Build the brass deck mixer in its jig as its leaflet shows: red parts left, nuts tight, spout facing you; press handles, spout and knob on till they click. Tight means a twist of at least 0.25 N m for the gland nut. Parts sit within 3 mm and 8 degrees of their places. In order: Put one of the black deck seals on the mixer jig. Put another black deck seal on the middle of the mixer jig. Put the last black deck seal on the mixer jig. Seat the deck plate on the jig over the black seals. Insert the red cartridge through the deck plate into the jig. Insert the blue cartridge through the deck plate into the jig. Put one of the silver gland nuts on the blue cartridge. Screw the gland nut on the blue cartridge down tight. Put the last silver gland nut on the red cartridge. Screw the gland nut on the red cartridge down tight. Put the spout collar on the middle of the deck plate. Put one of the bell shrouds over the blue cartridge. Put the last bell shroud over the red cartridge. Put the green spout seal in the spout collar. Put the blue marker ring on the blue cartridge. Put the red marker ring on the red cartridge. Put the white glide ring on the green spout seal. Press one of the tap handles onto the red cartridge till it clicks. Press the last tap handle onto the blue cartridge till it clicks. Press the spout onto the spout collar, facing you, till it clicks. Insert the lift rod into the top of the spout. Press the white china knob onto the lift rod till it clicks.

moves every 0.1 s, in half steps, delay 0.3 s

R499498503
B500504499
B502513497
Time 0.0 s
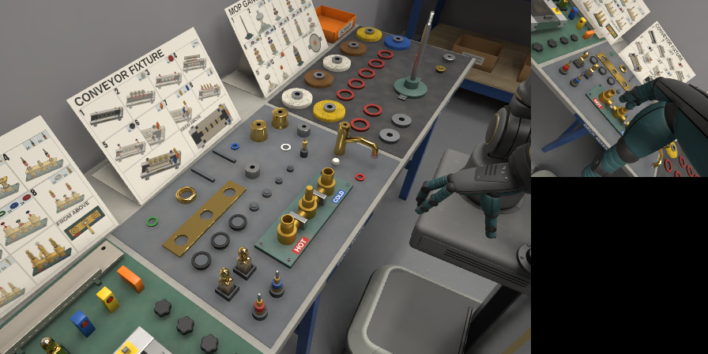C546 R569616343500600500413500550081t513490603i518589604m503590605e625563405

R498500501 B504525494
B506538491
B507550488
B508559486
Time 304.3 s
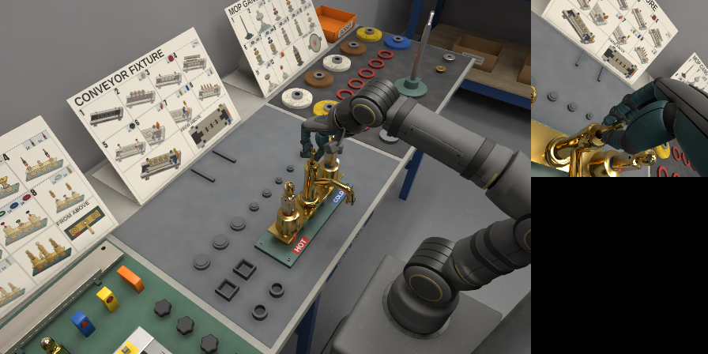C546 R524643407498600502438497579005t513528605i521545606m506546606e603615340

hold
Rt501507498m499495498
Rt501508498i499497499
Rt501506498i499498499m499496498
Rt500502500i500499500m500499500
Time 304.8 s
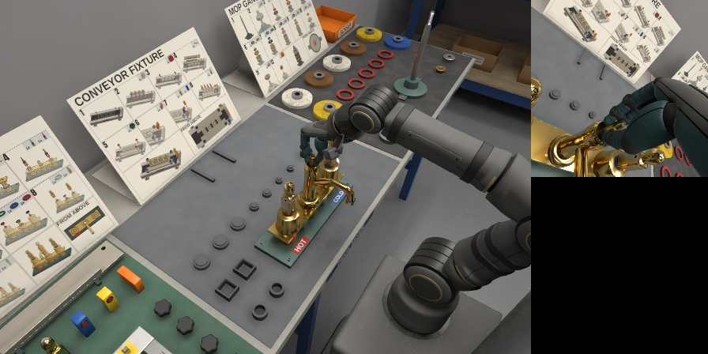C546 R524644407498600502438497579005t513528605i520545606m506546606e603615340

Rt500499500i500501500m501501500
Rt500498500i500501500m501502500
Rt500498500i500502500m500502500
Rt500498500i500503500m500503500
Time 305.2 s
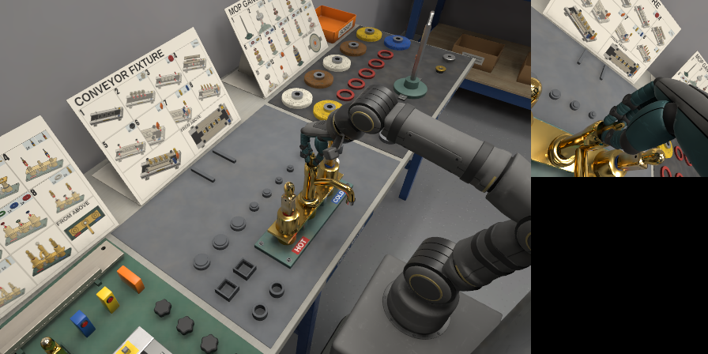C546 R524644407498600502438497579006t513528605i521545606m505547606e603615340

R501500502t500495500i500508500m500507500
Rt500495500i500509500m500507500
Rt500498500
hold
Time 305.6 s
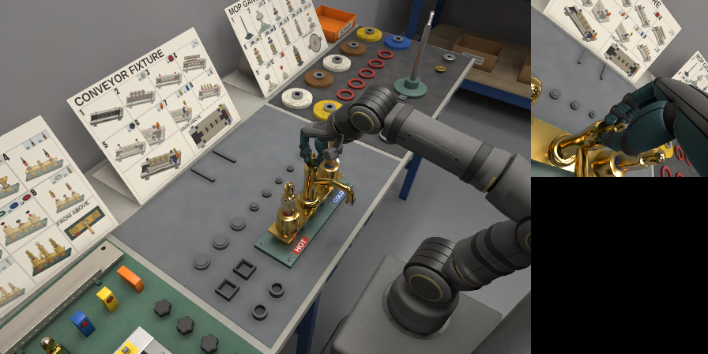C546 R524645407498600502438497579010t513526605i521548606m506550606e603615340

hold
hold
hold
hold
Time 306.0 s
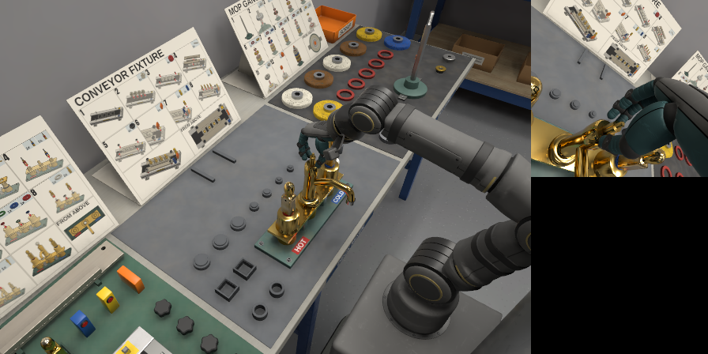C546 R524645407498600502438497579021t513522605i521556606m506556606e603615340

R499470503t500496500i499504500m500504500
R500440504t500494500i499506500m500506500
R506424517500498500500
R517432536500496500500
R533460571499492498500
R549486601497488499500
